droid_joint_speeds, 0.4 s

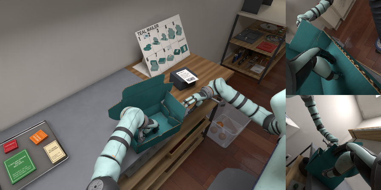R joints 14 41 4 104 140 -81 -44, 437 -212 943, 19 69 -69, 18 67 72, 58, tips 13 4 104, 17 75 105, 3 74 106. L joints 76 30 -68 79 113 -67 -31, 500 -36 867, 11 1 -99, 22 98 4, 35, tips 13 -15 104, 18 -63 106, 4 -63 105. Torso joints 234. Base. Camera 170 332 1575, 52 -51 -68, -70 -72 0

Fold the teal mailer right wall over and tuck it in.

[0.18, -0.07, -0.17, 0.03, -0.16, 0.11, 0.10, 0.28, 0.000, 0.000, 0.000, 0.000, 0.000, 0.000, 0.000, 0.001, -0.003, 0.00, 0.01, 0.00, 0.02, 0.00, 0.00, 0.01, 0.52, 0.000, 0.000, 0.000, 0.000, -0.003, -0.001, 0.000, 0.000, 0.000, 0.000, 0.000, 0.000, 0.000]
